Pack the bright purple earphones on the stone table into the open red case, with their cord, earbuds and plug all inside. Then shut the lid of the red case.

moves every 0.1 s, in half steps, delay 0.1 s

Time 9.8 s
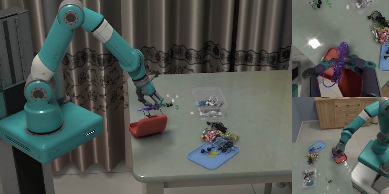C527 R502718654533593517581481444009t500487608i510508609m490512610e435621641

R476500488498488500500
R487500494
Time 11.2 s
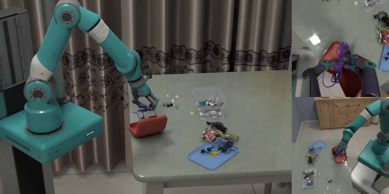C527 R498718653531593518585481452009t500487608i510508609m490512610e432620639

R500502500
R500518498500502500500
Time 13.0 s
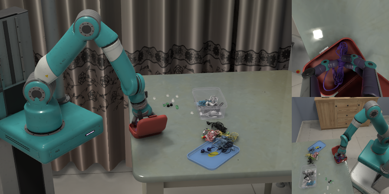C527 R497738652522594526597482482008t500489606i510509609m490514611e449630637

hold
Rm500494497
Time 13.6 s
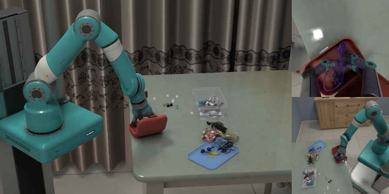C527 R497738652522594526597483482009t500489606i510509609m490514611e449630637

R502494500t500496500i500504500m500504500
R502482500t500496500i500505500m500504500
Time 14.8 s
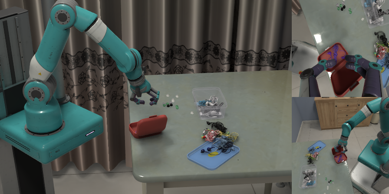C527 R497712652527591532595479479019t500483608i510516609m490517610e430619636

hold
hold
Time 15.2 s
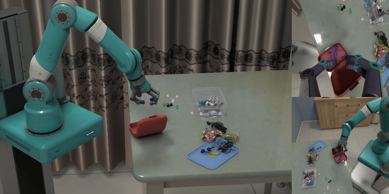C527 R497712652527591532595479479019t500483608i510516609m490517610e430619636

R507500481502502500500
R513498459506502499500
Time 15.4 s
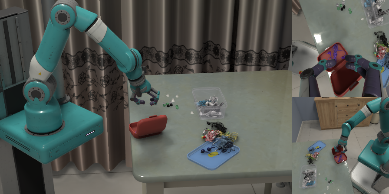C527 R497712652527591532595479479019t500483608i510516609m490517610e431619636

R522496429506502497500
R531494407505502493500
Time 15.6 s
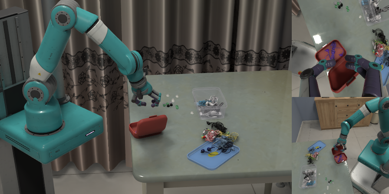C527 R499712646528590534595479477019t500483608i510516609m490517610e431619635

R535492397505502491500
R533496399505504491500
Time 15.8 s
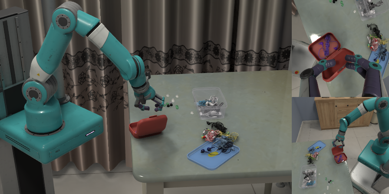C527 R502711636531588536594477476019t500483608i510516609m490517610e433621630

R525512419503504491500
R517530444503502493500
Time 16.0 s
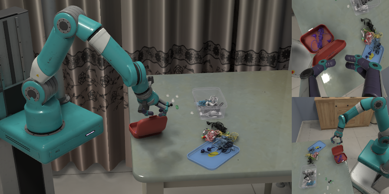C527 R506711626534587537593474475019t500483608i510516609m490517610e436623625

R506550477504502497500
R498562500504502499500
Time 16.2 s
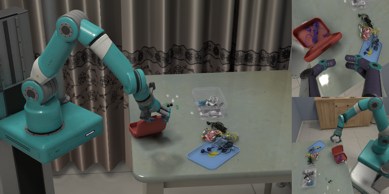C527 R507715621536585538593473474019t500483608i510516609m490517610e439625622

R494560513
R493546515502500500500
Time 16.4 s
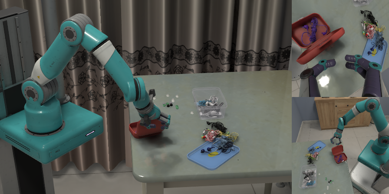C527 R507721622536585539593474473019t500483608i510516609m490517610e442627620

R488514526
R484486537
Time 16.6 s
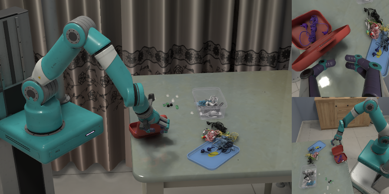C527 R506725623536585539593474473019t500483608i510516609m490517610e444629619

R480468552
R476468561
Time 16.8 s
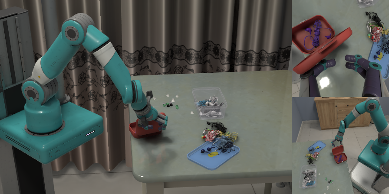C527 R504723628536585539592473473019t500483608i510516609m490517610e443628621

R473478566
R471490568
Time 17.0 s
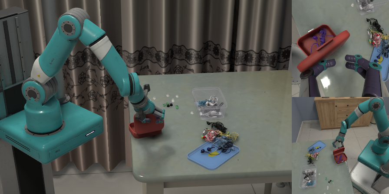C527 R502720635536585539592473473019t500483608i510516609m490517610e439624625

R473508566
R476520561
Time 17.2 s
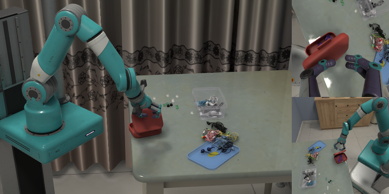C527 R499719642536585539592473473019t500483608i510516609m490517610e436622629

R482528548
R484532537
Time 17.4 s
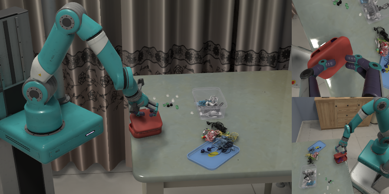C527 R496722648536585539592473473019t500483608i510516609m490517610e436622632

R488530524
R493528515
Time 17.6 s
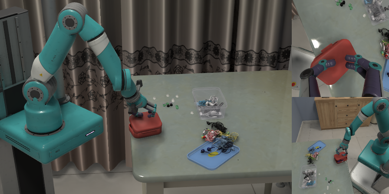C527 R495725651536585539592474473019t500483608i510516609m490517610e437622633

R496524511
R497520507
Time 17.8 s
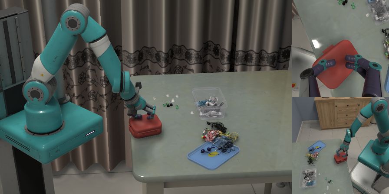C527 R494728653536585539592474473019t500483608i510516609m490517610e439623634

R497516505
R499512504
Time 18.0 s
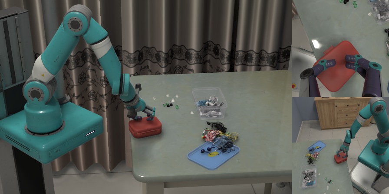C527 R494730653536585539593474473019t500483608i510516609m490517610e441624634

hold
R500504502t500499501
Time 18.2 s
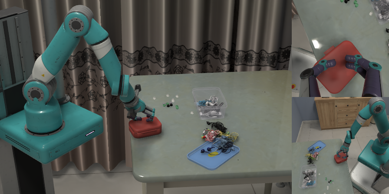C527 R494731654536585539593474473018t500484607i510516609m490517610e442625634

hold
Rt500497502
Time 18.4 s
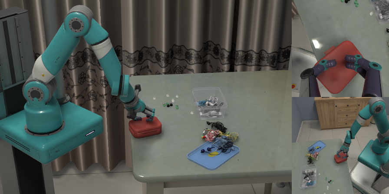C527 R493731654535585540593474473017t500485607i510516609m490517610e442625634

R502502500t500493502i500504500m500503500
R502488500t500482503i500512500m500512500
